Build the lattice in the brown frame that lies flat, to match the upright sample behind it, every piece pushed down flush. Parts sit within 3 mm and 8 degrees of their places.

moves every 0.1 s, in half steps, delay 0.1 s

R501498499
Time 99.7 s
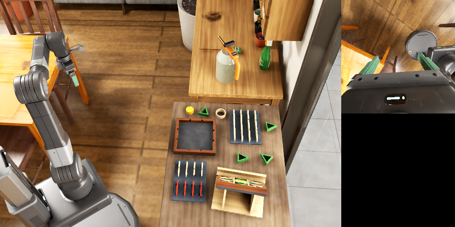C553 R360818551500600500553500415110e361735461

B502502498
B508507494
B516513488
B524520482
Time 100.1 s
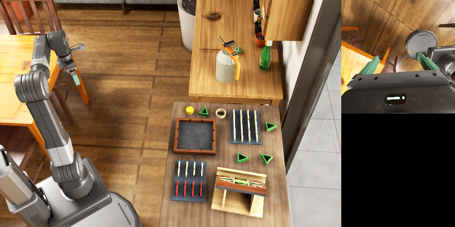C553 R363817554500600500552500414110e363735465

B532526477
B538531472
B544535468
B548538465
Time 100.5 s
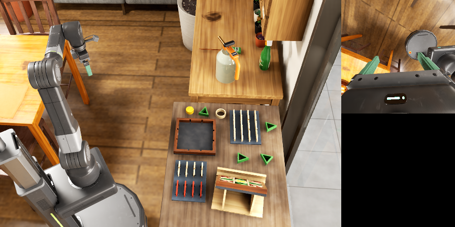C553 R380818572500600500544500410110e373735483

B551540462
B553541461
B554542460
B553541461
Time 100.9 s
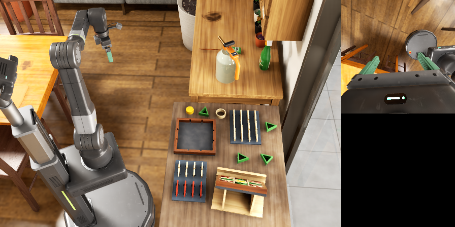C553 R407818595500600500534500406110e389735508

B550540463
B546537466
B542534469
B536529473
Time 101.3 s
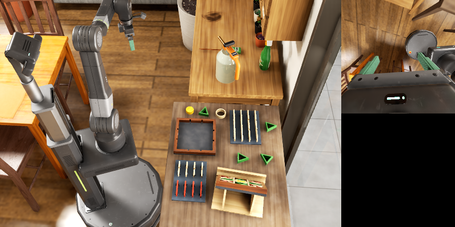C553 R433818613500600500524500403110e406735528

B529524478
B522518483
B514511489
B506505495
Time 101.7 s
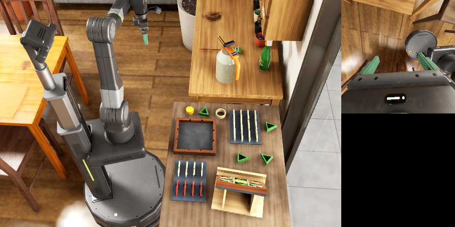C553 R447818621500600500518500402110e416735537

R496498496
hold
hold
hold
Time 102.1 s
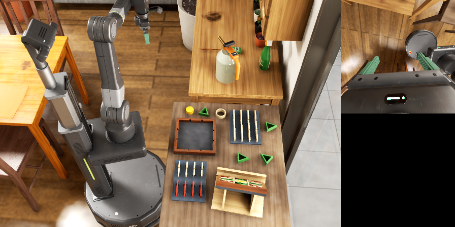C553 R447818621500600500518500402110e416735537

hold
hold
R523506478500494500460
R549512456500486500460
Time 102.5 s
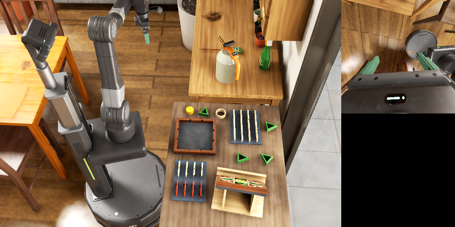C553 R449818620500600500520500402110e416735537

R571516441500482500460
R581518437500478500500
R583518434500478500460
R583516431500478500460
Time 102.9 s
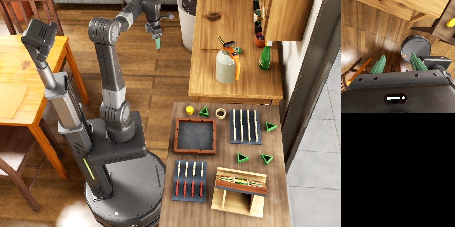C553 R463822609499600500533500406070e418734533

R582518430499478499460
R582518430499476499460
R582520430499476499476
R582522430500478497500
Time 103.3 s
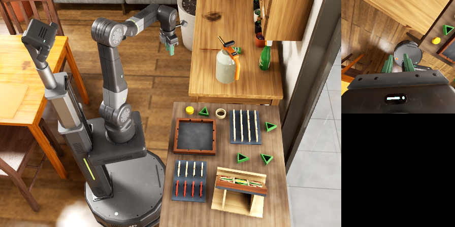C553 R483826592499600500550500414030e423734531

R582522432500478497500
R583520434499476499500
R583520431499476499500
R583520431500478500500
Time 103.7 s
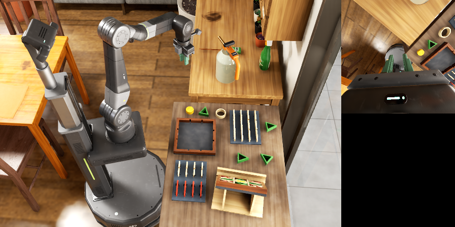C553 R501831578499600500565500424025e430736532

R583518434500478500500
R585518435499476499500
R583518434499476499500
R581520431499478499500
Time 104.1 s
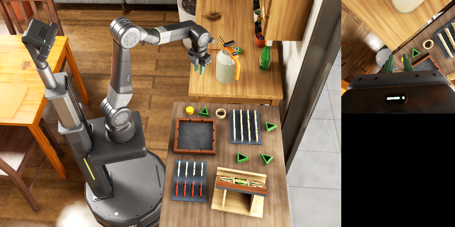C553 R520835564499600500577501436025e441738533

R581522431500478497500
R581524431500478497500
R583524431499476499500
R583522431499476499500
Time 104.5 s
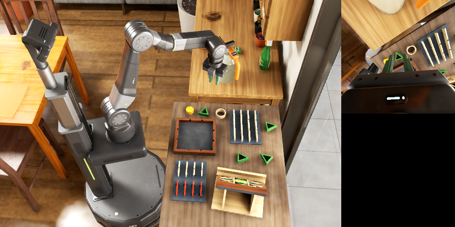C553 R535840551499600500585501448025e451742533

R579522432499478499500
R574520432499478499500
R575518434500478500500
R579516435501478499500
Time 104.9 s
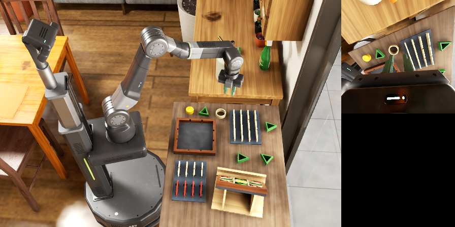C553 R555845535499600500594501466025e470751530

R582520435500478497500
R583524434499478499500
R579532432499478499500
R573542435499480499500
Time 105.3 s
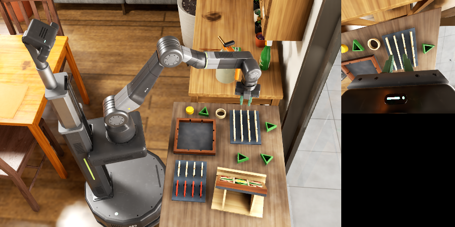C553 R573851520500600500598500482025e486762525

R559556449500482500500
R545566463501486499500
R526560478500492497500
R510542490
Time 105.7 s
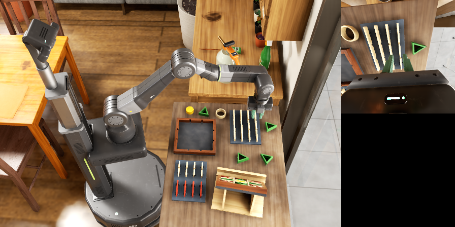C553 R584864512500600500600500492025e497774521

R500520500
R499506501
hold
hold
hold
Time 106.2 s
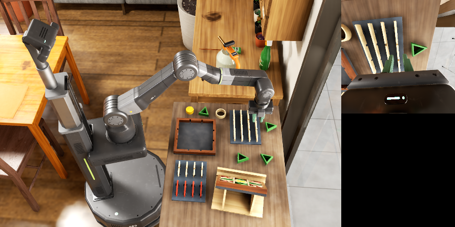C553 R584867511500600500600500492025e498775521

hold
R496496501
hold
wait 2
R499506499
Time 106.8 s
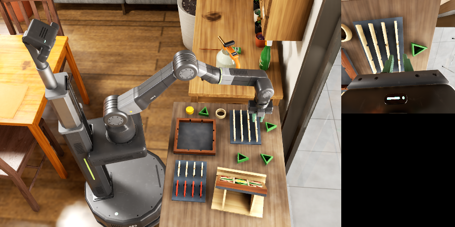C553 R584867512500600500600500492025e497775521

R499516499
R499528499
R497534500
R497536500
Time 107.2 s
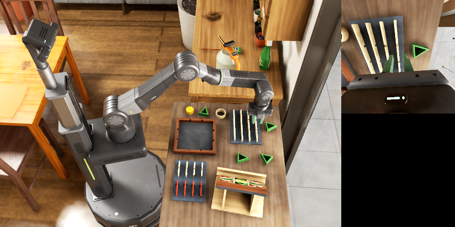C553 R584871511500600500600500492025e498776521

R499530501500500500474
R497520500
R497512500
hold
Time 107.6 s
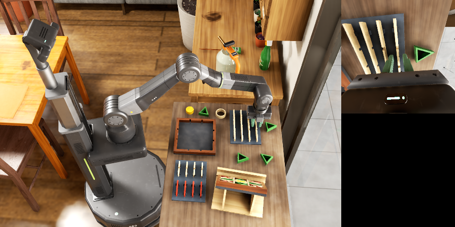C553 R584877511500600500600500492016e500779521

hold
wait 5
R499472501
R494448500
R463440494
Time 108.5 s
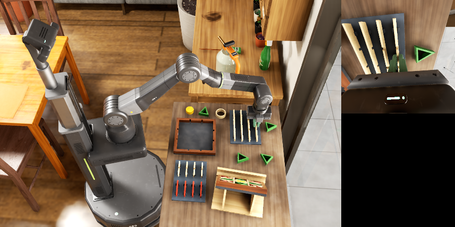C553 R584876511500600500600500492005e500778521

R428452486
R406470483
R399488481
R396500481
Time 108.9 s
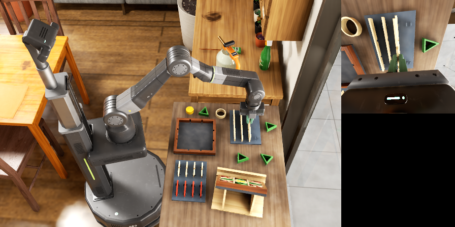C553 R568866508501600500600499492005e485762519

R396500481
R397498482499502501500
R397496482
R397498482
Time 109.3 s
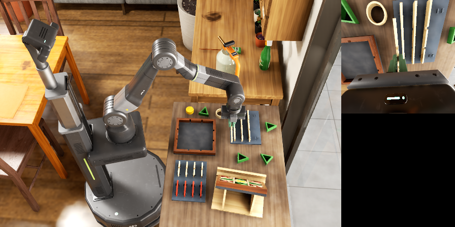C553 R546866504500600499600500491005e471750517

R400498482
R400500482
R403502482
R421504487
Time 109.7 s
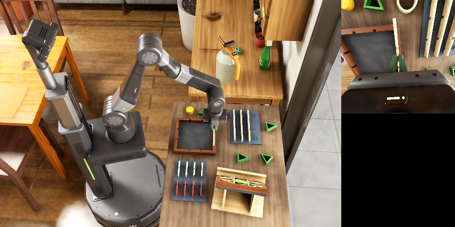C553 R525866500500600499600500491005e458743515

R444506490
R470510495
R489512500
R499510501
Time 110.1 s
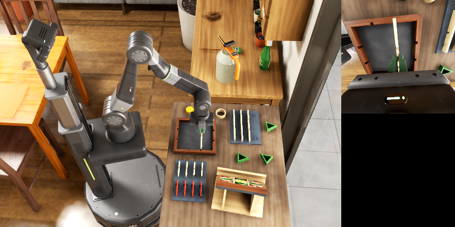C553 R515868498500600499600500491005e454741515

hold
R499500499
hold
hold
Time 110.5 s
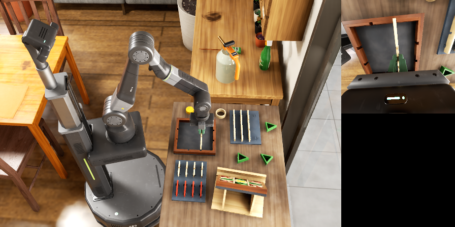C553 R515869498500600499600500491005e455742515

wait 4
R497504500
R497510500
R499512499
R500510500
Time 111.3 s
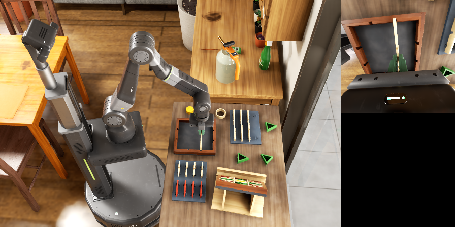C553 R515871498500600499600500491005e456742515

R500514500
R497518500
R497522500
R497522500
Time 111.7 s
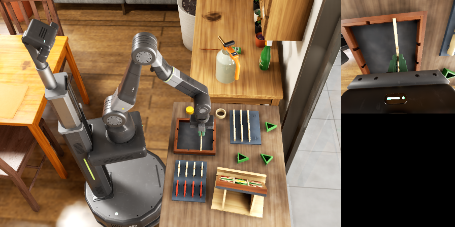C553 R515873498500600499600500491005e458743515

R499514499
hold
hold
hold
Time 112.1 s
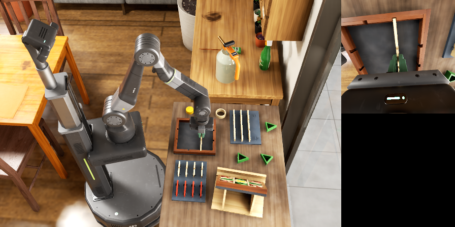C553 R515876498500600500600500491005e461744514

hold
R497500500500500500514
R497500500500500500512
hold
R500500500
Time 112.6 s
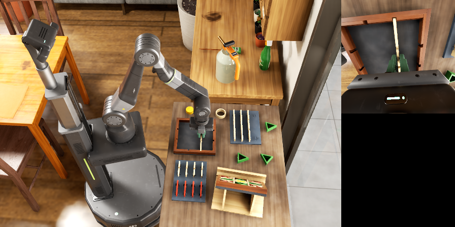C553 R515877498500600500600500491019e461744514

hold
hold
hold
hold
R504472502
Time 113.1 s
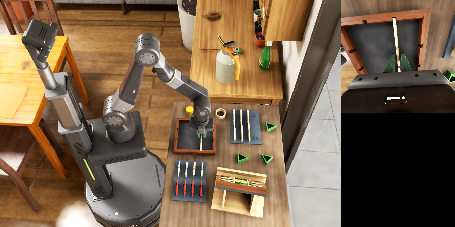C553 R515877498500600500600500491017e461744514

R518448505499500499509
R551452512
R586472520
R606490523
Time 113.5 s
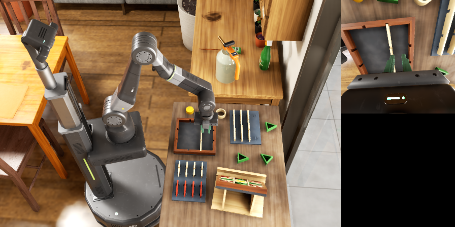C553 R523868500501600499600499491026e458743515

R608496523
R604500525
R601500525
R600498523500498500500
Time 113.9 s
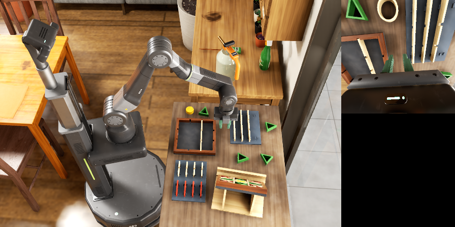C553 R549868506500600499600500491026e476754518

R600498520
R599504519
R589508517
R563512514
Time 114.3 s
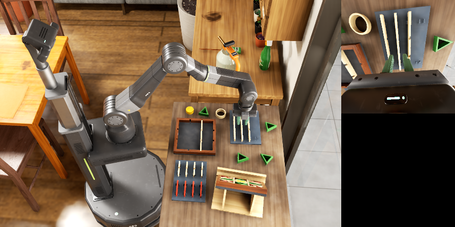C553 R568868510499600499600501492026e486763520

R537514509
R514510506
hold
hold
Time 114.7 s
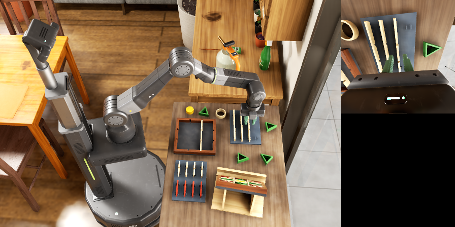C553 R575871511499600499600501492026e493770521

hold
R499512501
R500524503
R500528503
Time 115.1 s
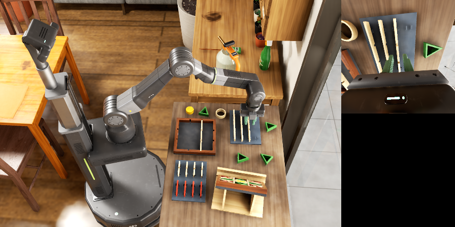C553 R575874512500600499600500492026e494771522

R499524501501500499474
R497516500
R497506500500500500500
R499500501
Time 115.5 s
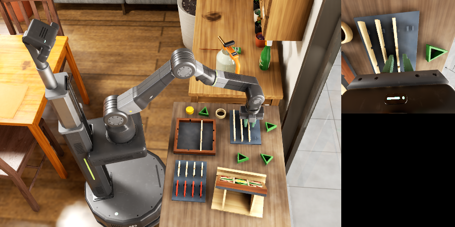C553 R575878512500600500600500492005e495772522

hold
hold
R499500501
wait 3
R496468501
R486440500
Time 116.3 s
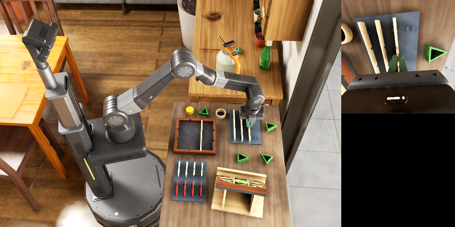C553 R575876512500600500600500492005e495772522

R452438496
R418460490
R397480485
R390494484
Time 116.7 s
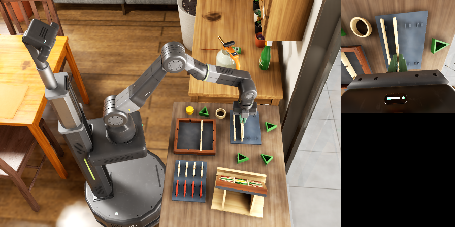C553 R560866510500600500600500492005e482759520

R389500482
R389500482
R390500481
R392500479
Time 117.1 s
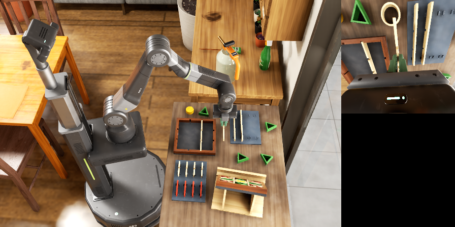C553 R539867507500600500600500492005e470750519

R392500479
R390498481
R390498481500502500500
R394500482
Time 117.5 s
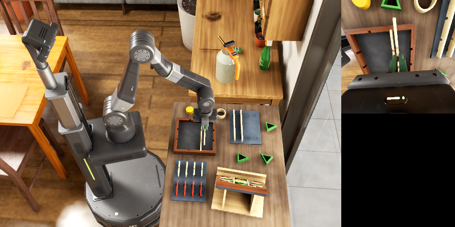C553 R513867501501600500600499492005e451740516

R415504487
R442508492
R470510495
R490512498
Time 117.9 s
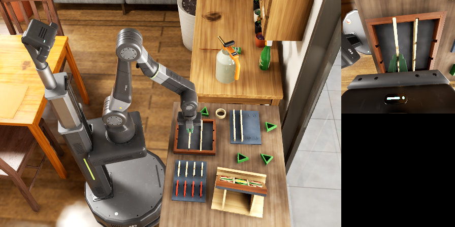C553 R500868499501600500600500491005e444738515

R497510500
R500506500
R500502500
hold
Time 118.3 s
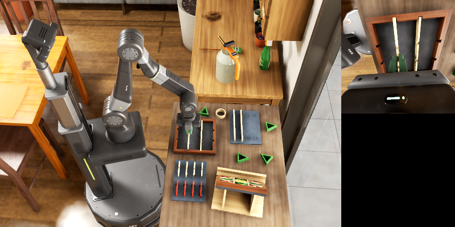C553 R500870499500600500600500491005e445738515

hold
hold
hold
R500500500
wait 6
R499502501
R499504501
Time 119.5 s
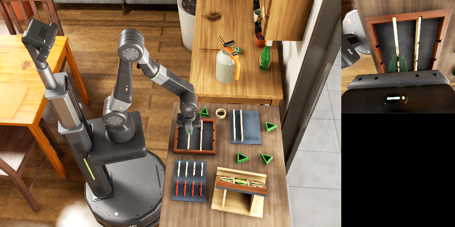C553 R500870499500600500600500491005e446738515

R500508500
R500512500
R500516500
R500518500
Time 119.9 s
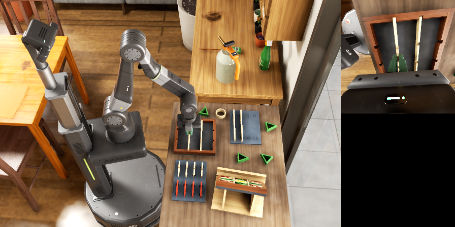C553 R500873499500600500600500491005e447739515

R500522500
R500522500
R500514500
hold
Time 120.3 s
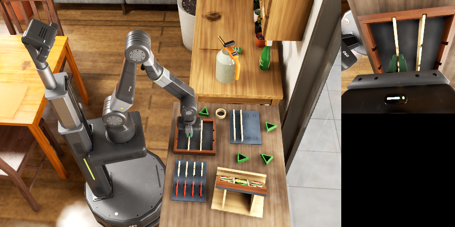C553 R500877499500600500600500491005e452740515

R500504500
hold
hold
R500504500500500500514
R500504500500500500512
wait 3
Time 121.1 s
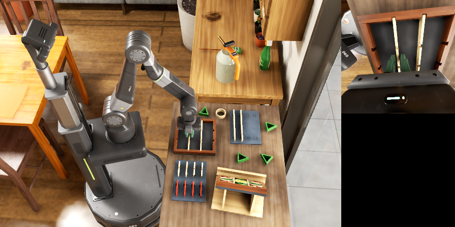C553 R500877499500600500600500491019e452740515

hold
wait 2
R504472502
R515446505500500500509
R545448512
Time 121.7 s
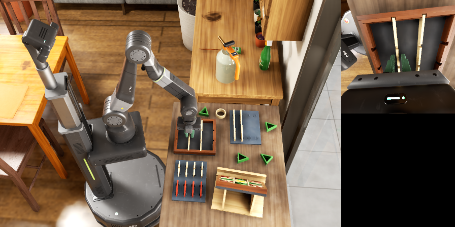C553 R501875499500600500600500491017e451740515

R579466521
R599484525
R600496523
R597502523500498500500
